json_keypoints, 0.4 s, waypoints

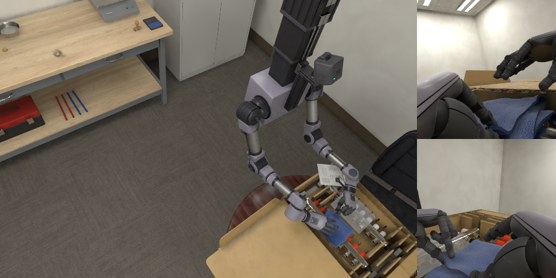R 595 -53 149, 8 66 -74, 89 29 35, 65, tips 21 34 125, 26 102 125, 5 127 121, -19 131 110, -43 116 93. L 617 57 117, 14 -63 -76, -75 43 -50, 0, tips 15 -38 126, 21 -54 127, 5 -43 75, -11 -40 66, -27 -37 59. Base. Camera 689 -1030 1735, -44 38 -82, 57 82 8
{"right": {"points": [585.2, -132.9, 238.7, 557.1, -65.3, 134.5, 632.5, -41.0, 164.4], "thumb": [21.3, 34.3, 125.1], "index": [25.5, 101.5, 125.4], "middle": [5.0, 126.6, 120.6], "ring": [-18.6, 131.0, 109.8], "little": [-42.8, 115.9, 92.6]}, "left": {"points": [600.3, 133.6, 207.7, 609.6, 61.7, 111.5, 624.7, 53.2, 121.5], "thumb": [15.1, -37.5, 125.6], "index": [21.0, -53.6, 126.6], "middle": [5.0, -43.3, 74.6], "ring": [-11.3, -40.1, 66.4], "little": [-26.9, -37.1, 59.3]}, "base": [0.0, 0.0, 0.000]}

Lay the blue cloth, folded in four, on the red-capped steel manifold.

{"right": {"points": [585.1, -133.0, 238.7, 557.1, -65.4, 134.6, 632.3, -41.1, 164.3], "thumb": [21.4, 34.2, 125.1], "index": [25.2, 101.7, 125.4], "little": [-42.8, 116.9, 91.6]}, "left": {"points": [599.4, 134.3, 206.0, 608.5, 61.9, 110.3, 623.4, 53.3, 120.3], "thumb": [16.3, -54.6, 119.9], "index": [20.0, -36.8, 119.6], "middle": [5.0, -43.3, 71.5], "ring": [-11.3, -40.1, 63.3], "little": [-26.9, -37.1, 56.3]}, "base": [0.0, -0.2, 0.000]}
